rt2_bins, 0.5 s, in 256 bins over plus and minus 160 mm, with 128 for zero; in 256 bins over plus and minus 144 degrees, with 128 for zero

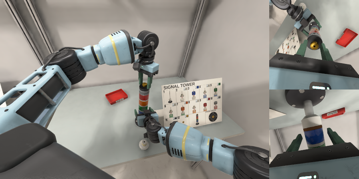R 572 182 107, 76 55 -34, -59 81 -1, 85. L 568 180 311, 1 -1 -100, 34 94 0, 44. Base. Head 25 37. Camera 134 37 621, 72 34 -61, 42 -91 0

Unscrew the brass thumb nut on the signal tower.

0 128 128 128 128 128 128 200 128 128 128 128 128 128 255 128 128 128 128 128
